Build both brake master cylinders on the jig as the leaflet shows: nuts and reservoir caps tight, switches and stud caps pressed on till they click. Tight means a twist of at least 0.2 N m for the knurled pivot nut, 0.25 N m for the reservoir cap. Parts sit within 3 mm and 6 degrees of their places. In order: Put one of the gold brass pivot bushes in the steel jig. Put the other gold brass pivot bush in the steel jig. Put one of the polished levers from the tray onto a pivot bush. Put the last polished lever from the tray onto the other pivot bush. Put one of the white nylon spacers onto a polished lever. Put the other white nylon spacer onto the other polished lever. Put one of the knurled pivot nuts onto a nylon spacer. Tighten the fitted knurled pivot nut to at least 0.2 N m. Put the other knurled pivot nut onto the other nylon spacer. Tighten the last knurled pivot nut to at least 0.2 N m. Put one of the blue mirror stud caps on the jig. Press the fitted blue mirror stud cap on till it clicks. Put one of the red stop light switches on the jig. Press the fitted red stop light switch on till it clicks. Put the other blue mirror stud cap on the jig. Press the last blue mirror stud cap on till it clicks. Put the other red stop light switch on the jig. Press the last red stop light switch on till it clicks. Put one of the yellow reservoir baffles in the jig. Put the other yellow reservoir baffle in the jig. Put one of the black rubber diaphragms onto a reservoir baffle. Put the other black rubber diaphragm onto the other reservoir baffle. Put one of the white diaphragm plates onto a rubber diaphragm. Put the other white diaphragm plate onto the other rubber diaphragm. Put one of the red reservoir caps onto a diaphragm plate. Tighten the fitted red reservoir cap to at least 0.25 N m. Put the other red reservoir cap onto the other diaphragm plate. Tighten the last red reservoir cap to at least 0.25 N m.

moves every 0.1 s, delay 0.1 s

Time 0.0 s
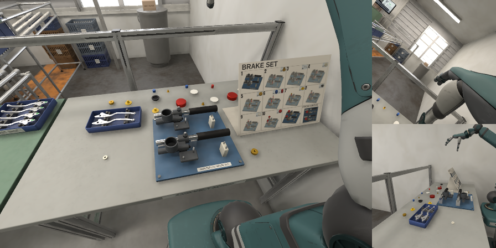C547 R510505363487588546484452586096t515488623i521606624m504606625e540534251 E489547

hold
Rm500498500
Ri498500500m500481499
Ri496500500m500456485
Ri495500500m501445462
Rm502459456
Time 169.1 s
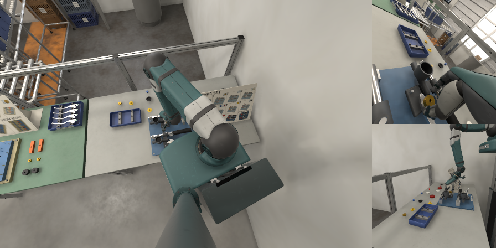C568 R461745355501600499436501577026t514516625i515570625m506543574e472605347 E475568

R507499486t504511499
R515500484t501505499
R516500488500501500500t499500500
R514500498500503500500t498498500
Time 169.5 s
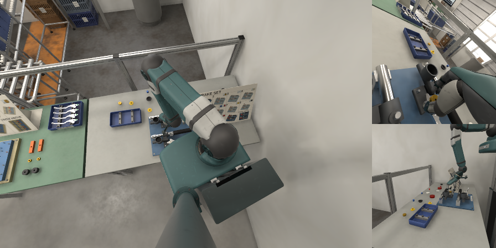C568 R464744349500600500436501577016t517526624i515571625m506543574e471606347 E475568

R513501507500505500500
R517502508500506500500i499495500
R518501507500506500500t499499500i499492499
R507500510i500490499
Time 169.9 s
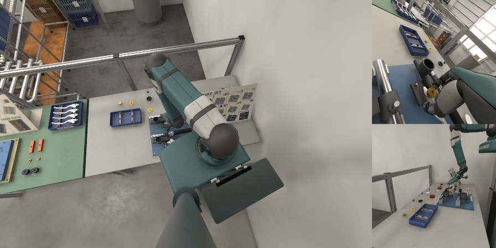C568 R470745352500600500442500581020t515524624i515574626m506543574e476607350 E475568

R493499515i501492499
R485500516500499499500i500498500
R485500512500498500500i500502500
R486500502500497500500
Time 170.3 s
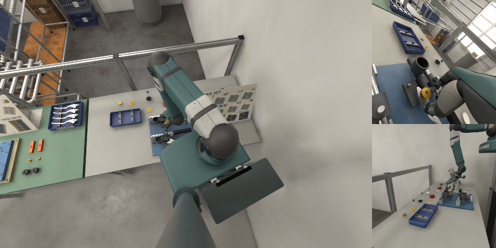C568 R467745357500600500442500581017t515523624i515568625m506543574e476605350 E475568

R487500493500496500500
R484500492500495500500t504504500
R483500494500495500500t507506500
R494499491t507509500
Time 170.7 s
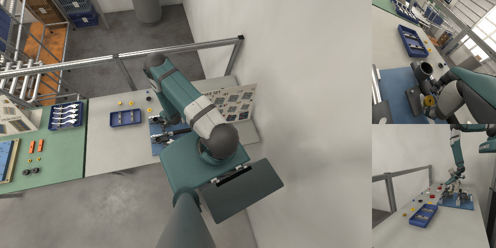C568 R461745355501600499437501577026t512516625i515570625m506543574e472605347 E475568

R507499486t505511499
R510500488t501506499
Rt499500500
Rt498498500
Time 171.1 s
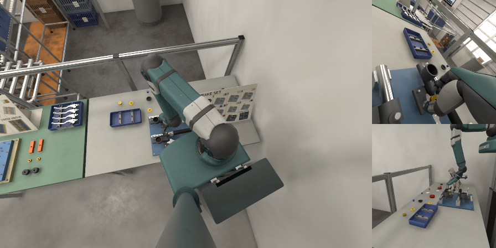C568 R463745351500600500436501577016t518526624i515570625m506543574e471606346 E475568

Rt498497500
hold
hold
R506500496
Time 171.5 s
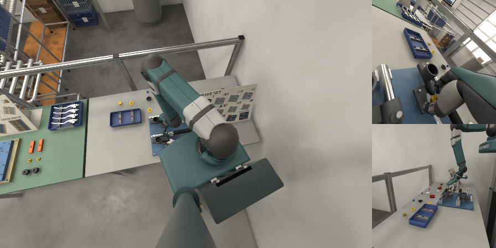C568 R463745351500600499436501577019t516523624i515570625m506543574e471606346 E475568

R512500493501501500500
R514500499500504500500
R514500508500505500500
R518500509500506500500
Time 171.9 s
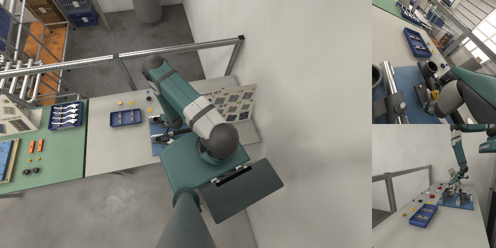C568 R468745351500600500439500579022t516523624i516576626m506543574e474607349 E475568

R518500507500505500500i499492499
R506500510500503500500i500491499
R491500516i500493499
R484500517500499500500i500499500
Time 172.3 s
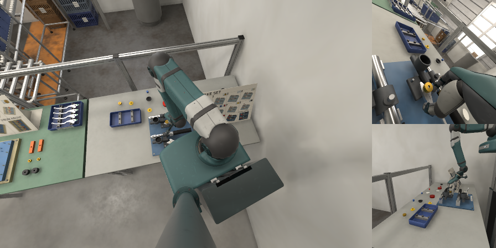C568 R470745354500600500443500582018t515523624i515569625m506543574e476606351 E475568

R484500513i500501500
R487500502500497500500i500502501
R487499492500495500500t501503500
R484499492500495500500t504506500
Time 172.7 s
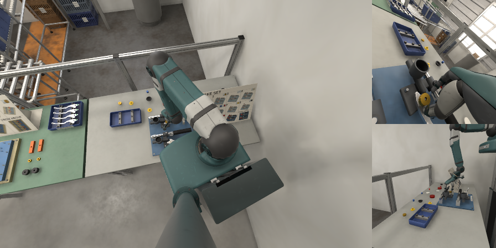C568 R463745356500600500439500579024t510518624i515570626m506543574e473605349 E475568

R483499494500496500500
R493499491t506511500
R507500486t504513499
R515501485
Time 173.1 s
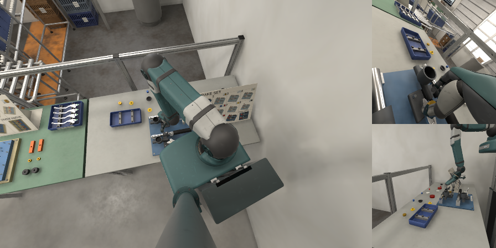C568 R461744353500600500436500577019t516523625i515571626m506543574e472605347 E475568

R515501488500501500500t499500500
R514501498500503500500t498496500
R513501507500505500500
R517501508500506500500i500496499
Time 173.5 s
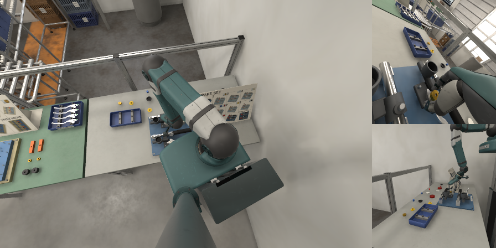C568 R467745350500600500438500579020t516525624i515575626m506543574e474607349 E475568

R519500505500505500500i500493498
R508500509i500492498
R493500515i500492499
R485500517i500497500
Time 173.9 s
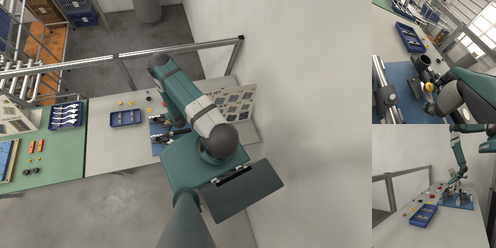C568 R469745355500600500442500582018t515523624i515569625m506543574e477607351 E475568

R485500512500498500500i500501500
R486500501500497500500i500502500
R486499492500495500500i500502501
R483499492500495500500t503504500
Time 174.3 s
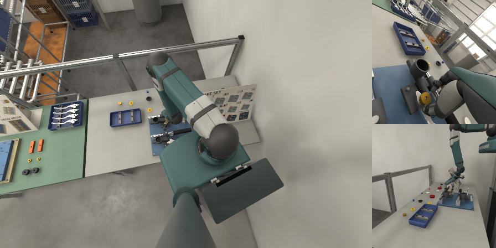C568 R464745356500600500440500580023t511519624i515569625m506543574e473606349 E475568

R483500494500496500500t505507500
R494500491t506509500
R507500486t504511499
R515500485t501505499
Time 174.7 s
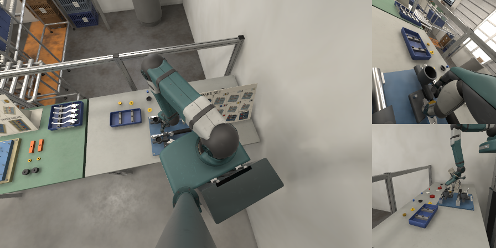C568 R462745352500600499436500577018t517524625i515571626m506543574e471606346 E475568

R516500488500501500500t499500500
R514500498500503500500t498497500
R514500508500505500500
R517500509500506500500i499495499
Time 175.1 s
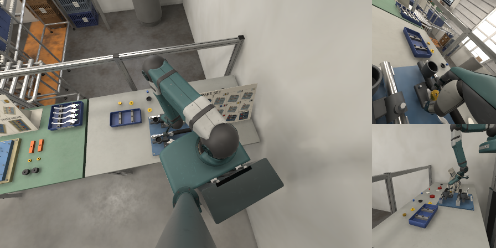C568 R467745350500600500438500579020t516524624i516575626m506543574e474607349 E475568

R518500507500505500500i499492498
R507500510i500491498
R492499515i501493498
R484499516500499500500i500499500
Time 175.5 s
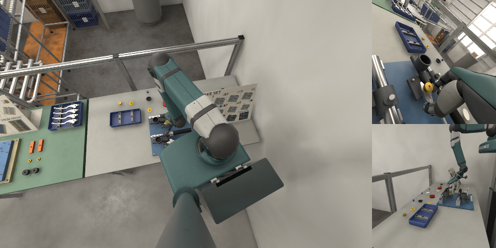C568 R469745355500600500442500582018t515523624i515568624m506543574e477607351 E475568

R484500512500498500500i500502501
R486500502500497500500
R486500493500496500500
R483500493500495500500t504505500
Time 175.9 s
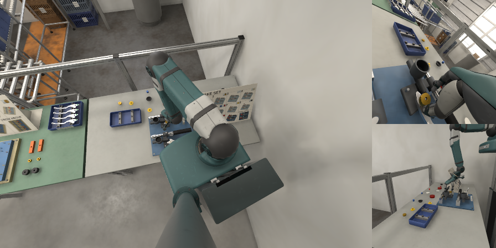C568 R463745356500600500439500579025t510517624i515570625m506543574e473605349 E475568

R483500494500496500500t507508500
R494500491t507511499
R508500486501499501500t504512499
R516500484t500505499
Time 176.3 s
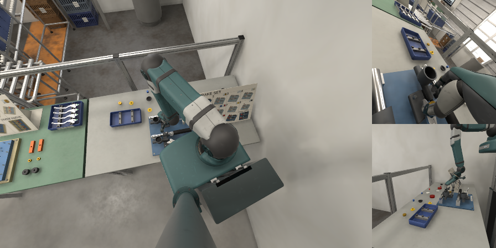C568 R461745353500600499436500577018t517524624i515570625m506543574e472606346 E475568

R517500488500501500500t498499500
R515501498499504500500
R514501507499505500500t498497501
R517500509500505500500t499498500i499495499
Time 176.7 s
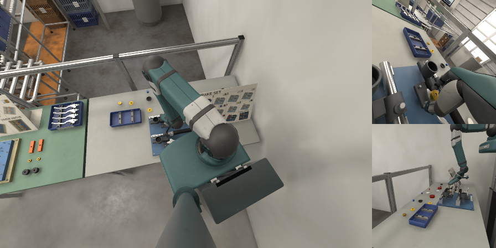C568 R467745350500600500438500579020t516525624i516576626m506543574e474607349 E475568

R519500507500505500500i499492499
R507500510i500491499
R493500515i501493499
R491500513i500499500
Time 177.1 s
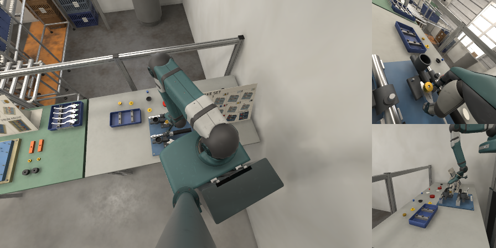C568 R470745354500600500443500582018t515523624i515569625m506543574e476607351 E475568

Ri500502500
hold
R501499500500500500500
R499500501
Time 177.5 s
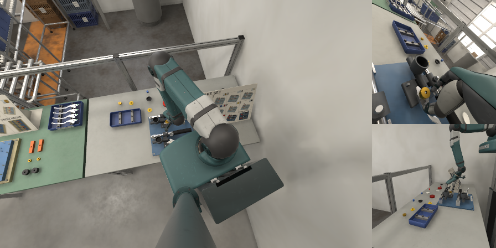C568 R469745356500600500443500582019t515523624i515570625m506543574e477606351 E475568

R493500504500499500500
R488500506500498500500
R486499500500497500500
R486499493500496500500
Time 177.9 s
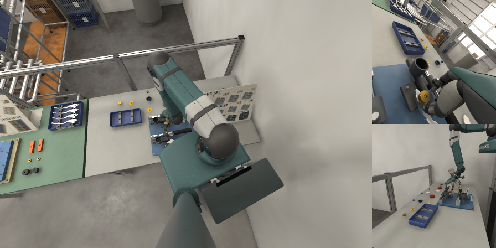C568 R466745358500600500441500581021t513521624i515570625m506543574e475606350 E475568

R484499492500495500500t504504500
R483499494500495500500t507507500
R493499492t508510500
R506499487t505512499
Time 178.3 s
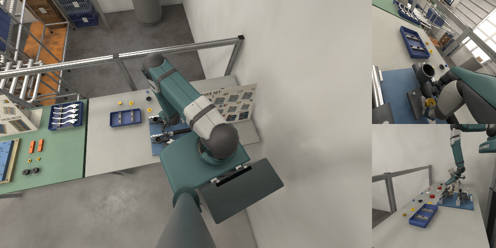C568 R460745354500600500436500576022t516520625i515570625m506543574e472605347 E475568

R515500484
R517501487500502500500t499500500
R515501498500504500500t498497500
R514501507500505500500
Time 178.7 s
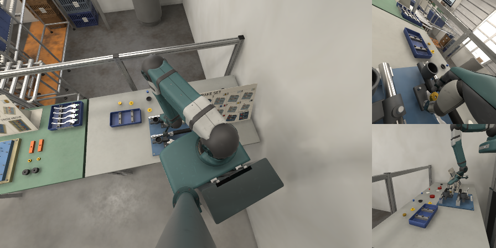C568 R466745350500600500438500578019t517525624i516575626m506543574e473607348 E475568

R517501508500505500500t498498500i499495500
R519501507500505500500i499492499
R507501510i500490499
R492500515
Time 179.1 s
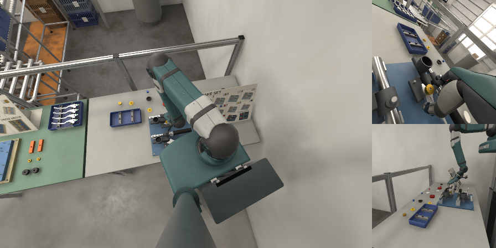C568 R471745352500600500442500582019t515523624i515571625m506543574e476608351 E475568

R484500517i500499500
R485500513500498500500i500502500
R487500502500497500500
R487499492500495500500
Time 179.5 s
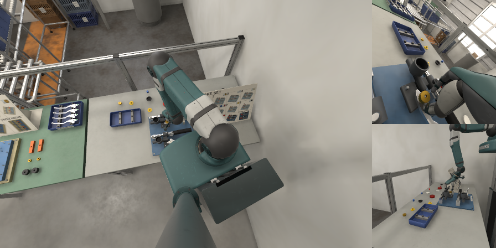C568 R465745357500600500441500580022t512520624i515570625m506543574e475606350 E475568

R483499491500495500500t504504500
R483500493500496500500t509505500
R494500491t509510500
R507500486t506512499
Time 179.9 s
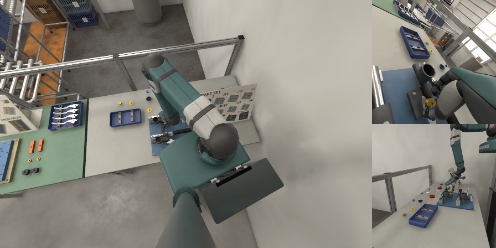C568 R460745355500600500436500577024t515518625i515570625m506543574e471606347 E475568

R515500484t501506499
R516500488500501500500t498500500
R514501498500503500500t497497500
R513501508500505500500i500499500
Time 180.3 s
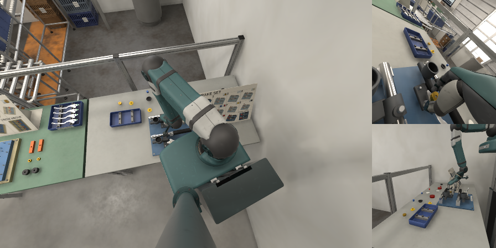C568 R466745350500600500437500578019t516525624i516574626m506543574e473607348 E475568

R517500509500506500500i499495500
R519500508499505500500
R507500510i500491499
R492500515i500493499
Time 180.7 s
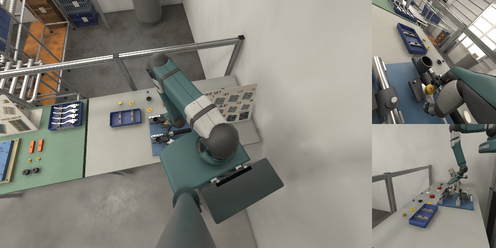C568 R471745352500600500442500582019t515523624i515572626m506543574e476607351 E475568

R485500517i500499499
R485500513500498500500i500502500
R487500501500497500500
R486499492500495500500
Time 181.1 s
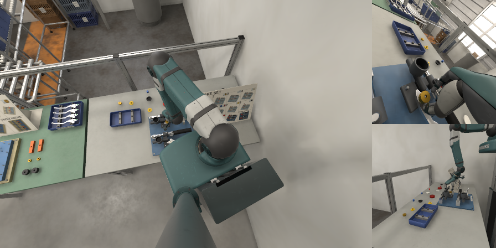C568 R465745358500600500441500581022t513520624i515569625m506543574e475606350 E475568

R484499491500495500500t504505500
R483500493501496501500t507503500i500504500
R494500491501498501500t507506500
R507500487
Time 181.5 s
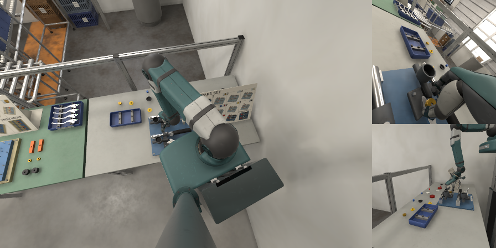C568 R460745354500600500436500577024t516519625i515573625m506543574e472606347 E475568

R513500492500501500500t500502500
R511500502500503500500t498499500
R507500506500503500500
R505500505500502500500
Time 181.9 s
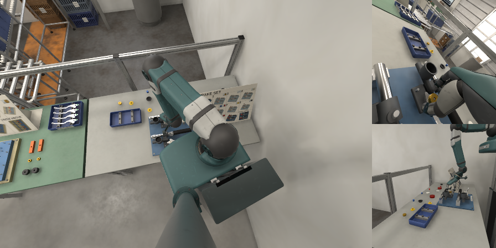C568 R464745353500600500438500578023t516521625i515574625m506543574e473607348 E475568

hold
hold
hold
hold
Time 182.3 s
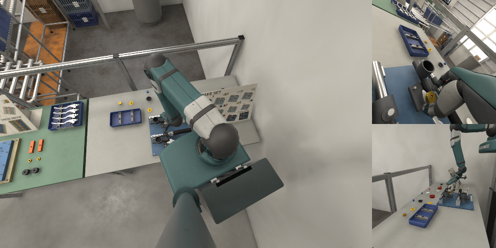C568 R465745353500600500439500579024t515520625i515574625m506543574e474607349 E475568

R501500501
R501500501502496497500
R501501500504491495500
R500501500505488494500
R499500499506488494500
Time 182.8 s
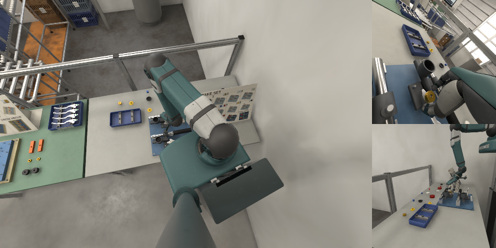C568 R466745354505600505431500572024t515520625i515574625m506543574e473607348 E475568

R499500499506488494500
R500500499506488495500
R500500499507489495500
R499500498506489496500
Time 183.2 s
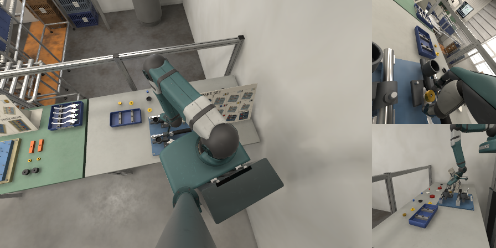C568 R466745354512598516419500559024t515520625i515574625m506543574e472607347 E475568

R499501499504493497500
R500500500
hold
Rt500505500i500496500
